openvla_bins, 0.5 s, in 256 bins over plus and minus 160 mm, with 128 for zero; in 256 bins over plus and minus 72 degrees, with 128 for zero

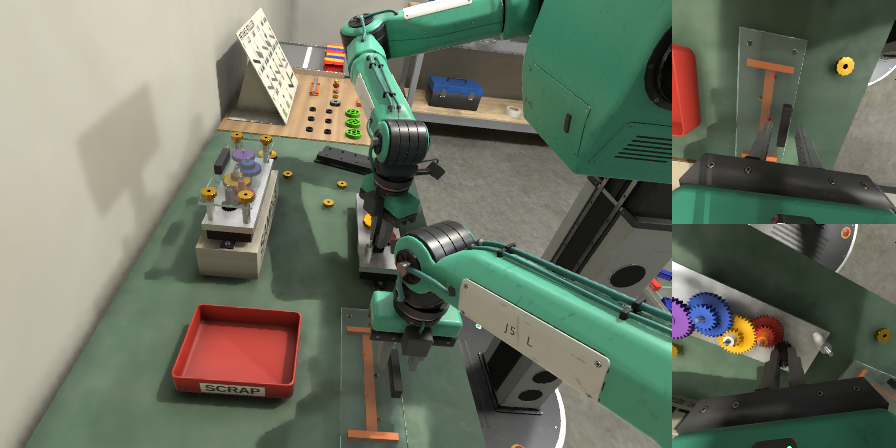R 85 28 761, -10 78 62, 55 56 -62, 12. L 91 199 565, -10 78 62, 99 10 5, 34. Base. Camera 552, 10 -78 -62

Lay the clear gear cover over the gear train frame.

128 129 128 128 128 128 62 128 128 128 128 128 128 80 128 128 128
